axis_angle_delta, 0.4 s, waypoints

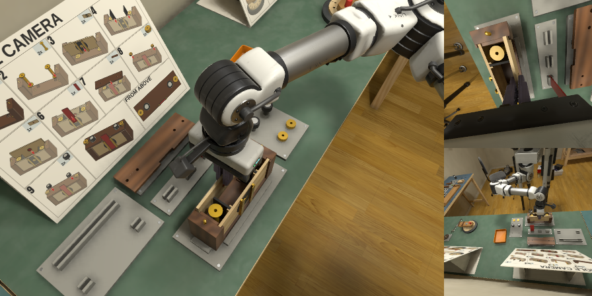R 611 242 83, 0 0 -100, 94 34 0, 4. Camera 381 416 636, 43 -31 -85, -58 -81 1

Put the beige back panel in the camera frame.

position: 0.0 0.0 -1.5; gripper: 0.0
